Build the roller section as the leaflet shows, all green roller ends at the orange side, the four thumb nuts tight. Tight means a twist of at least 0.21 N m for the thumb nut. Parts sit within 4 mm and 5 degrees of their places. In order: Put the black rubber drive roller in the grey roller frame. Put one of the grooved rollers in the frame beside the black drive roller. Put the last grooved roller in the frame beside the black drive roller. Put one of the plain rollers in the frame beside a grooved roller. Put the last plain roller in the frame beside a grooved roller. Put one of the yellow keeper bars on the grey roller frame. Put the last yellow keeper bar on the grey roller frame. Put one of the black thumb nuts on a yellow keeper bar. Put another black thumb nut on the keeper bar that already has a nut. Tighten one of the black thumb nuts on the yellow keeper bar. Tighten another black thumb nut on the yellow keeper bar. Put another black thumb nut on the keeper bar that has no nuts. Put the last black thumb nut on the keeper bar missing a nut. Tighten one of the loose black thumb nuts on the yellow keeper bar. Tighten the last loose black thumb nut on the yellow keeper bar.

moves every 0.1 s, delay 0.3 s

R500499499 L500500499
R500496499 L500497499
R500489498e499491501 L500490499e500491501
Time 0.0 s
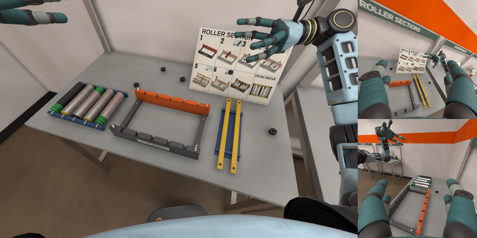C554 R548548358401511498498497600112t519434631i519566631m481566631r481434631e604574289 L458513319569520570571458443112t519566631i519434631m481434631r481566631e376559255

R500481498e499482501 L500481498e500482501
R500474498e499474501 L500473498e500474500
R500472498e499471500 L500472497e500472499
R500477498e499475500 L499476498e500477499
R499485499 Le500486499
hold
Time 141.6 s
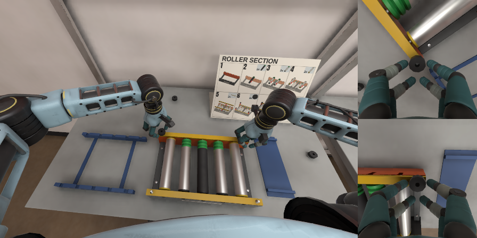C554 R567627317499600500600501494043t518470631i519529631m481519629r481481629e622558266 L478627333500600500433500425042t519529631i519471631m481482628r481519628e413560295

Ri500499500r500497501
Lm500498501
R499496499r500499500 L499497499
R499485499 L498486499500499500500
R495474502502498500500 L493475498501496500500
R481470512507489500500 L479473496503484500500
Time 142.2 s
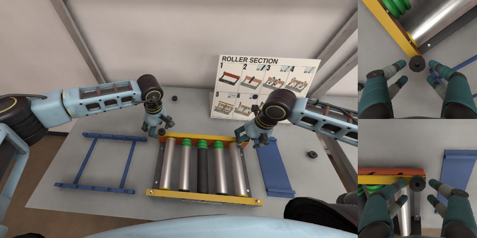C554 R567627317499600500600501494044t519470631i519530631m481529631r481471631e622558266 L478627333500600500433500425043t519530631i519470631m481471631r481529631e413560295

R465473524514480500500 L462478494506470500500
R452481534523473499500 L449485493510459499500
R445486539530470498500 L442490492513454497500
R441491541530467497500 L441493492515453495500
R438493544526466496500 L441494491517453493500
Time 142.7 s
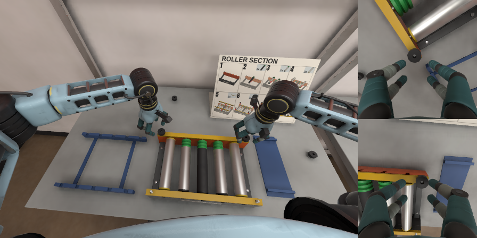C554 R559618324499599511599500510043t519470631i519530631m481529631r481471631e620561270 L469619332500600505454505411043t519530631i519470631m481471631r481529631e403556290

R435496547518464495500 L442495491517453491500
R433499550512463494500e450525550 L441496491517453490500
R431504552507462492500e445518551 L441497492515453488500
R432508552505462492500e441511548 L440498491514453487500
R436514548506465491500e443508540 L439498491512452487500
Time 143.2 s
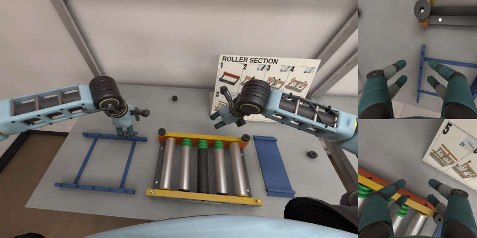C554 R536616343491592538585487552043t519470631i519530631m481529631r481471631e608573286 L447616330499596527517527405043t519530631i519470631m481471631r481529631e384556272

R443519543509469492500 L438498491509451487500
R457524531509476494500 L438498492507451487500
R472526521508484496500 L438498492505451487500
R485520511 L439498493505451488500
R494512504503496500500 L439499492505451488500
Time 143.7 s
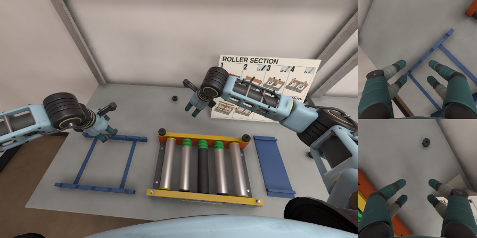C554 R514621360485591539554475580043t519470631i519530631m481529631r481471631e588577301 L426616327495592539570532436043t519530631i519470631m481471631r481529631e375554250

L439500492505451488500
L438501493505450488500
L437502493505450488500
L437503493505450489500
L438504493506450490500
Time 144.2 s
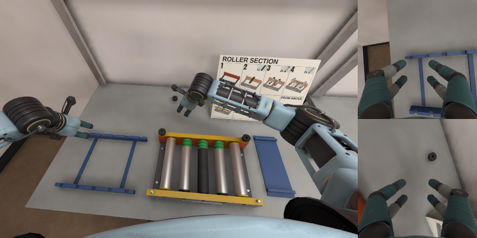C554 R508626364482589542545469584043t519470631i519530631m481529631r481471631e584579302 L401616325485591538598518496043t519530631i519470631m481471631r481529631e372552237

L439505493507451490500
L439507493508451491500
L438509493510451491500
L439512492513451491500
L439515492515452491500
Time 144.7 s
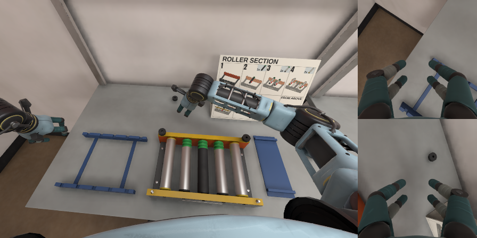C554 R508627364482589542545469584043t519470631i519530631m481529631r481471631e584579302 L373618323475592531576499565043t519530631i519470631m481471631r481529631e372550232

L442521492516455491500
L447525493516460492500
L460528494513469494500
L474527496510479497500
L487520498
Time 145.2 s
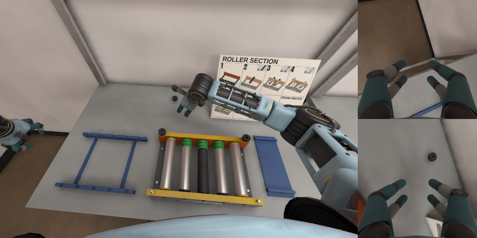C554 R508627364482589542545469584043t519470631i519530631m481529631r481471631e584579302 L352624320469591529527479594043t519530631i519470631m481471631r481529631e372551231

hold
L500503499501499500500
hold
hold
hold
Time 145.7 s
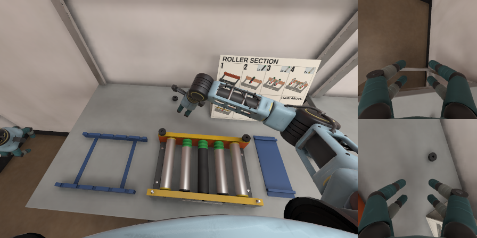C554 R508627364482589542545469584043t519470631i519530631m481529631r481471631e584579301 L342632320466589530503469595043t519530631i519470631m481471631r481529631e372552233

hold
hold
R502499500 L502499500
R503499500 L503499500
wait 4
B500499498
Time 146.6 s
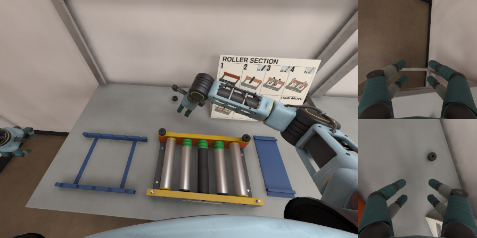C554 R509626364482589542545469584043t519470631i519530631m481529631r481471631e585578301 L343632320466589531503469595043t519530631i519470631m481471631r481529631e372552233

B500497492
B500493481
B500488468
B500484457
B501481447
B501477438
